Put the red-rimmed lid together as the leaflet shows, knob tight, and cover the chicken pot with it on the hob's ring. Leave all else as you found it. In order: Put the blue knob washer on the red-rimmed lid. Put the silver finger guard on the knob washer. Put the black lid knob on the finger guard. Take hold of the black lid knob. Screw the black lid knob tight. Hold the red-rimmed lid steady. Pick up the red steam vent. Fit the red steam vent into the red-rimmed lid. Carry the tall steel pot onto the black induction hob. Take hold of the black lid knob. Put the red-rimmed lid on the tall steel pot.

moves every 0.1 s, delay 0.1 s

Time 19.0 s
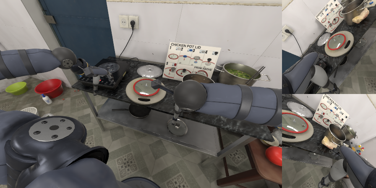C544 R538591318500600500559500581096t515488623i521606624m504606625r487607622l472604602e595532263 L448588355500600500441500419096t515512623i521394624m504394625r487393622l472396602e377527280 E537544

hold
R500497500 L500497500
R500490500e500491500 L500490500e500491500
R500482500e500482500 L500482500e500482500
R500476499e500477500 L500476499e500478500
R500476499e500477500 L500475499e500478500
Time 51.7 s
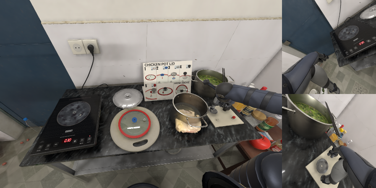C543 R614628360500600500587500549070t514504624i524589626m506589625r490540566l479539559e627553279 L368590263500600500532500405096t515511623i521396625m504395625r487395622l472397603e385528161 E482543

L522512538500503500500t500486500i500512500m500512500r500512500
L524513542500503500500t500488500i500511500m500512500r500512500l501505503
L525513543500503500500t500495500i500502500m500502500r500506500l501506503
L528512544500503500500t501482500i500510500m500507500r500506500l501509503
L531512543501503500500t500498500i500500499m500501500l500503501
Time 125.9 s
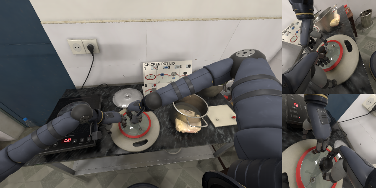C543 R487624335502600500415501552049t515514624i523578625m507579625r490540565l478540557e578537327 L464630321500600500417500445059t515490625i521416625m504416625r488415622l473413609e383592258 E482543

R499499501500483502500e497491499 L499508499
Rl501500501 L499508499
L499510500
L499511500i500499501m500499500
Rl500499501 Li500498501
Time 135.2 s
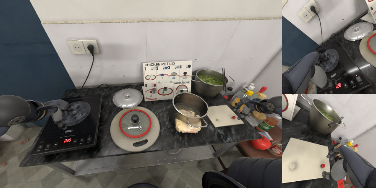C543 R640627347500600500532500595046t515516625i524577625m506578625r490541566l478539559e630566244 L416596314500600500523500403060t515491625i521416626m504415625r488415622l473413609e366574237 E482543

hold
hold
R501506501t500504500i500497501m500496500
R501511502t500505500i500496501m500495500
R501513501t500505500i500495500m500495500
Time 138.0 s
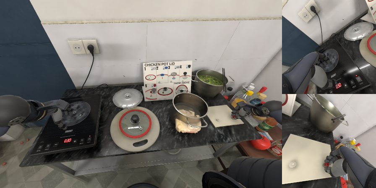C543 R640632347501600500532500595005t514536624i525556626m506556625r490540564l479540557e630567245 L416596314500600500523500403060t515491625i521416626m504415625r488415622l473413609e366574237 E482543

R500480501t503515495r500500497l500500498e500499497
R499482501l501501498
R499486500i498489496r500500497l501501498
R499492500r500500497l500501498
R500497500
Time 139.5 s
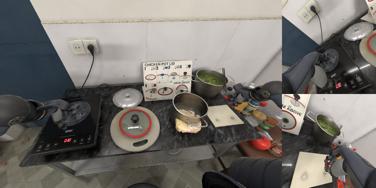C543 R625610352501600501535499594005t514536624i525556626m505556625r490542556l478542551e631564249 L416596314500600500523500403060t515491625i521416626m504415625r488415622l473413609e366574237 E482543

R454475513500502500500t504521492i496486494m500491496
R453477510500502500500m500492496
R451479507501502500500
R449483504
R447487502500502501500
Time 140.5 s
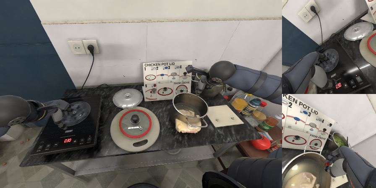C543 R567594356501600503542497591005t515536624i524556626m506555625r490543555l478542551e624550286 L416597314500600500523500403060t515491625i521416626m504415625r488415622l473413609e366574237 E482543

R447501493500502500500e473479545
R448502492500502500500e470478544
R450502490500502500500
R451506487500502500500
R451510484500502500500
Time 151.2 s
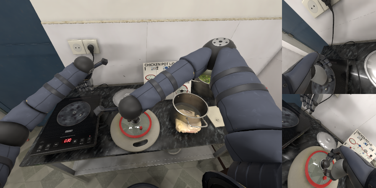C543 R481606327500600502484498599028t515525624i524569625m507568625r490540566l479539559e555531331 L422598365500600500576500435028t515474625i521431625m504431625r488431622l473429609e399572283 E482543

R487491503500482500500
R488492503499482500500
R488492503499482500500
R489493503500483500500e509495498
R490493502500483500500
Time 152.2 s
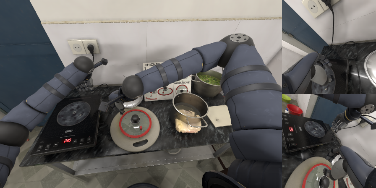C543 R469599329500600501425499566028t515525624i524569625m507568625r490540566l479539559e564529329 L422598365500600500576500435028t515474625i521431625m504431625r488431622l473429609e399572283 E482543

R500500500500499500500
hold
hold
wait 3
R501501499
hold
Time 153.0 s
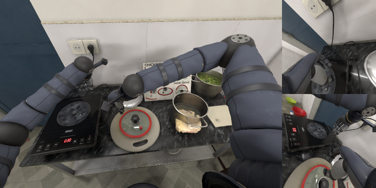C543 R469599329500600501424499565028t515525624i524569625m507568625r490540566l479539559e564529329 L422598365500600500576500435028t515474625i521431625m504431625r488431622l473429609e399572283 E482543

hold
hold
B500500498
B500500490
B500500479
B500500468
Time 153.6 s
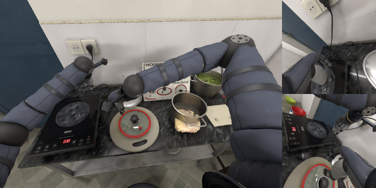C543 R469599329500600501424500565028t515525624i524569625m507568625r490540566l479539559e565529329 L422598365501600500576500435028t515474625i521431625m504431625r488431622l473429609e400572283 E482543

R502499500 L502499501 B500500458
R502499500500501500500 L502499501 B500500448
B500500440
B500500433
L501500500 B500500428
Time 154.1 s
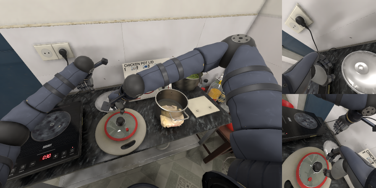C543 R469599329500600501425500566028t515525624i524569625m507568625r490540566l479539559e562529331 L422598366500600500576500435028t515474625i521431625m504431625r488431622l473429609e398572280 E482543

B500500423
R501500500 L501500500 B500500421
B500500419
B500500420
B500500422
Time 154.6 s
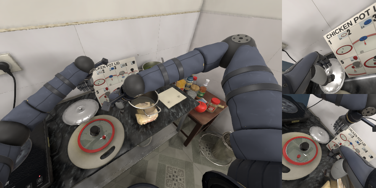C543 R469599329500600500425500566028t515525624i524569625m507568625r490540566l479539559e565529329 L422598366500600500576500435028t515474625i521431625m504431625r488431622l473429609e400572283 E482543

B500500425
B500500430
B500500437
B500500445
R499500499 B500500453
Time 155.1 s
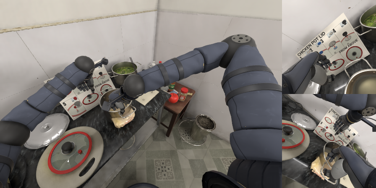C543 R469599329500600500425499566028t515525624i524569625m507568625r490540566l479539559e565529329 L422598366500600500576500435028t515474625i521431625m504431625r488431622l473429609e400572283 E482543

L499500499 B500500462
B500500473
R499500500 L498500499 B500500484
R498500500 L497500499
L498500499
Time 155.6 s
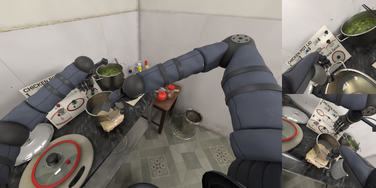C543 R469599329500600500425499566028t515525624i524569625m507568625r490540566l479539559e564529329 L422598365500600500576500435028t515474625i521431625m504431625r488431622l473429609e399572283 E482543

hold
hold
hold
R498513500500498500500 L492506507500499500500
R495525500500497500500 L483512514500498500500
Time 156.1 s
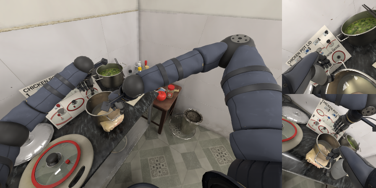C543 R469599329500600501424499565028t515525624i524569625m507568625r490540566l479539559e564529329 L422598366500600500576500435028t515474625i521432625m504431625r488431622l473429609e399572283 E482543

R495529500499497500500 L481519516500498500500
R497526500 L485522513
R500521499 L491523506500499501500
R500515499e497508502 L496521502
R500509499m500503501e498503501 L499518500
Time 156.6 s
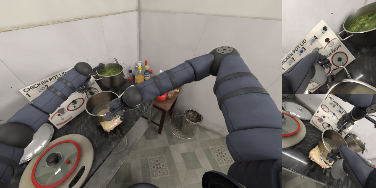C543 R467613329500600500422500563027t515525624i524569625m506565624r490540566l479539559e561539332 L414610372500600499578500437028t515474625i521432625m504431625r488431622l473429609e401576283 E482543

Rm500505502 L498515501
Rm500506502
Rm500507502 L499503501
Rm500507502
Rm500508501
Rm500508501
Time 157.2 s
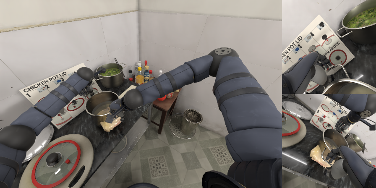C543 R467614329499600501422499563027t515525624i524569625m506566625r490540566l479539559e561539332 L414614372499600500578500437028t515474625i521432625m504431625r488431622l473429609e401578283 E482543

Rm500508501
R498502502m500509502
hold
Rm501509502
Rm501508501
Rm501507501 L499502501
L499502501
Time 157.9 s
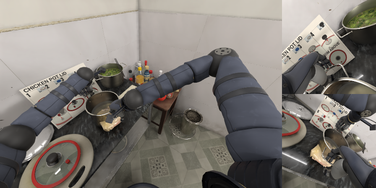C543 R467614329499600501422499563029t515525624i524569625m506569626r490540566l479539559e561539332 L414614372499600500578500437028t515474625i521432625m504431625r488431622l473429609e401578283 E482543

hold
L499501501
hold
Rm500505500
Rt500505500i500496500m500496500 Lt500493500i500505500m500505500r500505500l500505500
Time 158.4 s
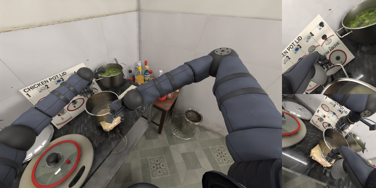C543 R467614329499600501422499563029t515525624i524569625m506569626r490540566l479539559e561539332 L413614372499600500578500437028t515474625i521432625m504431625r488431622l473429609e401578283 E482543

Rm500495500
Rt500505500i500496500m500495500 Lt500493500i500506500m500505500r500505500l500505500
Rt500504500i500496500m500494500 Lt500494500i500506500m500505500r500505500l500505500
Rt500504500i500496500m500495500 Lt500495500i500506500m500505500r500505500l500505500
R501500500t500504500i500496500m500495500 Lt500494500i500506500m500505500r500505500l500505500
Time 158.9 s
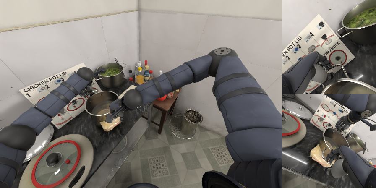C543 R467614329500600500422500563016t515531624i524563625m506562626r490540566l479539559e561539332 L414614372500600500578500437012t515466625i521439626m504438625r488438622l472436609e402578282 E482543

Rt500504500i500496500m500494500 Lt500494500i500506500m500505500r500506500l500505500
Rt500504500i500496500m500495500 Lt500494500i500506500m500505500r500505500l500505500
Rt499505500i500495500m500495500 Li500506500m499505500r500506500l500505500
Rt499505500i500495500m500494500 Lm499505500r500505500l500505500
Rt500505500i500495500 Lt500495498i500504498m500501499l500504500
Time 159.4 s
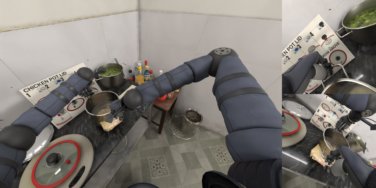C543 R467614329500600500422500563005t515537625i524558625m506555626r490540566l479539559e561539332 L414614372500600500578500437000t515459625i521446626m504445625r488445622l472443609e402578282 E482543

Rt500505500i500495500 Lt501482493i499511496m501504498r500506500l500507500
Rt501504499i499498500m500497499 Lt504468484i498518492m501506496
Rt502516494i498493497m499492496r500500498l500500499 Lt505466481i498520490m500508496
Rt503528486i496486493m498485491r500500497l500500497 L499499500t505465480i497521489m500507496
Rt505535479i496482491m498482488r500500497l501500497 Lt505465479i496521489
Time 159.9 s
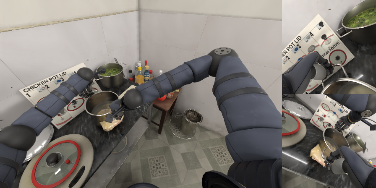C543 R467614329500600500422500563000t516543624i523553626m506550626r490540566l479539559e561539332 L414614372500600499578500437000t515455624i523449626m504450624r487453622l472451609e402578282 E482543

Rr500500497 Lt506466480
R499499500i496482491m498484490r500500497l501501498
R499496500r500500497l500501498 L498496500
R499491500i496482491r500500497l500500498 L499491500
R499483499t503530482r500500497l500500498 L499483500r501505497
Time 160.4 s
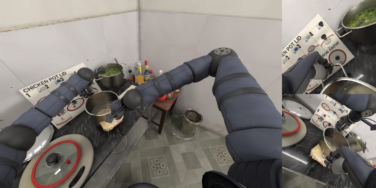C543 R467614329500600499422500563000t517548622i526552625m506544623r490540560l479540555e561539332 L414614372500600499578500437000t514454623i521449626m504450623r487452622l472451609e402577282 E482543

R499475498m499488492l500501498 L500474500r501506497
R500469497i495481491r500501498l500501498 L501469499
R501463498l500501498e504476493 L502464499
R501461499e505476493 L502462500r501504498e500480506
R501461499r499501499l500501499e505479493 L502462500e500479505
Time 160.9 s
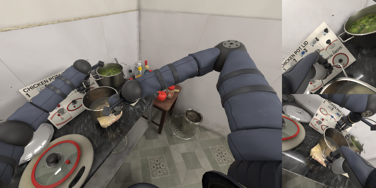C543 R467603329500600499422500563000t516548622i525553625m505544623r491541557l479541552e563532330 L414603372500600499578500437000t514453623i521449626m504450623r487454621l472451609e401573283 E482543

R501464499e504481493 L501464499500500500500e500481504
R500467499i493481490r499501499e503483493 L501466498e501483504
R500471498e502486494 L500471498e501485503
R500476499e502489495 L501476499
R500483499t504529482r500502499e502493497 L501483499
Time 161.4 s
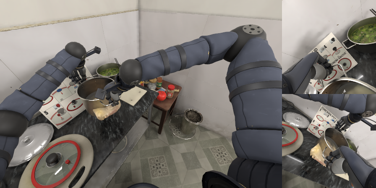C543 R467585329500600500422500563000t516548622i525552625m505544622r490542556l478542551e566522326 L414586372500600500578500437000t514453623i521449626m504450623r487454622l472451609e402562286 E482543

Re500496498
R500495498m499489493 L501496498
Li498522489
hold
R501496499i494481490 L501496498
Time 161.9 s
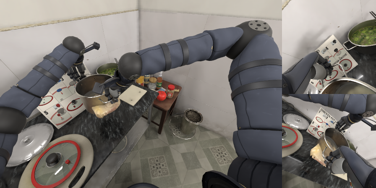C543 R467583329500600499422500563000t516548622i525552625m505544622r490543556l478542551e566521326 L414583372500600499578500437000t514453623i521448626m504450623r487453622l472451609e402561286 E482543

hold
L501495497
L502494496
L503494496
hold
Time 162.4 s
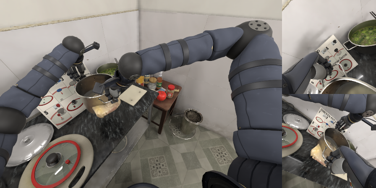C543 R467583329500600499422500563000t516548622i524552625m506544623r490543556l478542551e566521326 L414582372500600500578500437000t514452623i521448626m504450623r487453622l472451609e402561286 E482543

hold
Li498524488r501503499
Ri495480490
Lr502504498
Lr502505497
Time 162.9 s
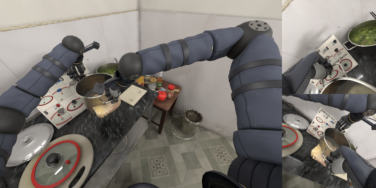C543 R467583329500600499422500563000t516548622i524552625m505543622r490543556l478542551e566521326 L414582372500600500578500437000t514452623i521447626m504449624r487453622l472451609e402561286 E482543

hold
Li498524488r500502499
Rm499490493
Lr501504498
hold
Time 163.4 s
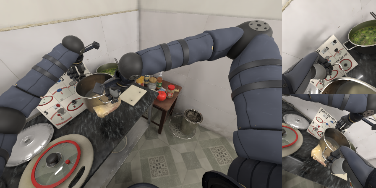C543 R467583329500600499422500563000t516548622i523553625m505543622r490543556l478542551e566521325 L414582372500600500578500437000t514452623i521447626m504449624r487452622l472451609e402561286 E482543

hold
Lr500502499
B500500504
Ri495479489 B500500513
Rm499491494 Lr501505497 B500500524
